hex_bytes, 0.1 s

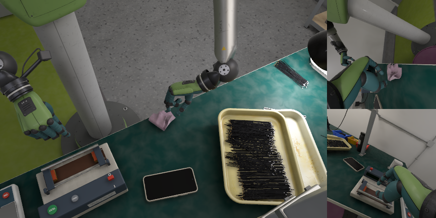R -259 608 303, 34 94 -11, 46 -26 -85, 9, tips 13 26 124, 21 55 126, 6 45 63, -10 43 56, -22 42 51. L 49 713 445, -27 85 -45, 94 12 -33, 8, tips 15 -30 125, 15 -63 125, 6 -43 75, -10 -40 66, -22 -39 59. Camera 783, 2 85 53, 100 -2 0

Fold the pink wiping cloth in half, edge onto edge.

800800800800800800E748008008008008008008008008008008008008008008008218138318377F386EEA4800800800800800800800800800800800800800800800
